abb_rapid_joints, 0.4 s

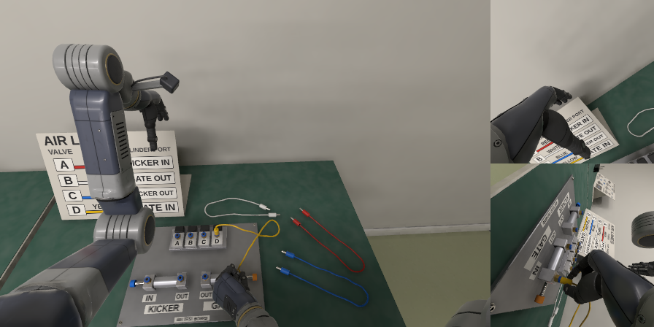R joints -29 -31 -31 116 -59 -40 -13, 288 10 80, 75 -23 -61, 30 96 0, 3, tips 17 34 124, 17 58 127, 7 45 63, -10 42 56, -22 42 51. L joints 3 58 -4 95 4 -115 3, 560 194 343, 0 0 -100, -100 0 0, 96, tips 15 12 123, 21 -106 124, 4 -106 125, -13 -107 122, -28 -104 102. Torso joints 685. Base. Camera 113 -3 695, 68 -3 -74, -5 -100 0
T_ROB_R: MoveAbsJ [-29.3,-31.2,-31.0,115.9,-58.6,-40.2,-13.3], vmax, fine, tool0;
T_ROB_R: g_MoveTo 2.5;
T_ROB_R: Set_thumb [17.0,34.1,124.4];
T_ROB_R: Set_index [17.1,58.0,126.5];
T_ROB_R: Set_middle [6.5,45.3,63.2];
T_ROB_R: Set_ring [-9.7,42.4,56.0];
T_ROB_R: Set_little [-21.9,41.9,51.1];
T_ROB_L: MoveAbsJ [3.1,57.5,-4.4,94.8,3.8,-115.2,3.2], vmax, fine, tool0;
T_ROB_L: g_MoveTo 96.0;
T_ROB_L: Set_thumb [15.0,12.0,123.1];
T_ROB_L: Set_index [21.1,-105.7,124.2];
T_ROB_L: Set_middle [4.0,-106.2,125.3];
T_ROB_L: Set_ring [-12.6,-106.9,121.5];
T_ROB_L: Set_little [-28.2,-104.4,102.2];
Set_torso [685.0];
Set_base [0.0,0.0,0.0];

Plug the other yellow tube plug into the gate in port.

T_ROB_R: MoveAbsJ [-29.1,-32.2,-34.0,116.7,-61.8,-42.2,-11.4], vmax, fine, tool0;
T_ROB_R: g_MoveTo 8.6;
T_ROB_R: Set_thumb [16.8,29.6,124.5];
T_ROB_R: Set_index [17.0,63.0,126.7];
T_ROB_R: Set_middle [6.5,45.0,63.4];
T_ROB_R: Set_ring [-10.6,42.2,55.7];
T_ROB_R: Set_little [-21.6,41.9,51.0];
T_ROB_L: MoveAbsJ [3.1,57.5,-4.4,94.8,3.8,-115.1,3.2], vmax, fine, tool0;
Set_base [0.1,0.1,0.0];
